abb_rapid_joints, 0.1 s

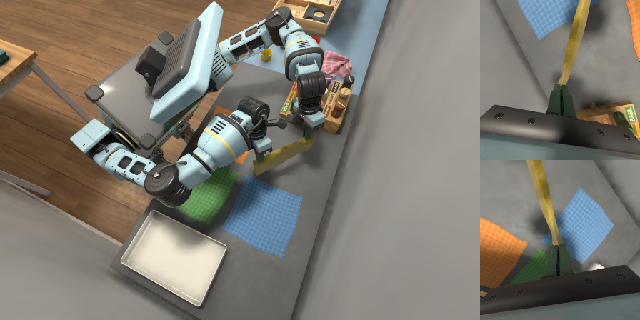R joints 142 -1 -86 82 95 -101 18, 495 61 193, 23 -12 -97, 87 -42 26, 2. L joints -22 137 67 94 110 -77 -70, 579 235 197, 23 -11 -97, -87 43 -26, 2. Torso joints 326. Base. Camera 691 -257 927, -30 33 -89, 79 61 -4
T_ROB_R: MoveAbsJ [141.7,-1.1,-85.8,81.7,94.5,-101.4,18.4], vmax, fine, tool0;
T_ROB_R: g_MoveTo 2.2;
T_ROB_L: MoveAbsJ [-22.5,136.8,67.2,93.9,109.7,-77.1,-69.7], vmax, fine, tool0;
T_ROB_L: g_MoveTo 2.2;
Set_torso [326.5];
Set_base [0.0,0.0,0.0];

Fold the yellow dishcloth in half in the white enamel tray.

T_ROB_R: MoveAbsJ [141.8,-1.1,-85.8,81.8,94.6,-101.5,18.6], vmax, fine, tool0;
T_ROB_R: g_MoveTo 0.0;
T_ROB_L: MoveAbsJ [-22.4,136.7,67.2,94.2,109.6,-77.0,-69.6], vmax, fine, tool0;
T_ROB_L: g_MoveTo 0.0;
Set_base [-1.3,-5.4,-6.1];
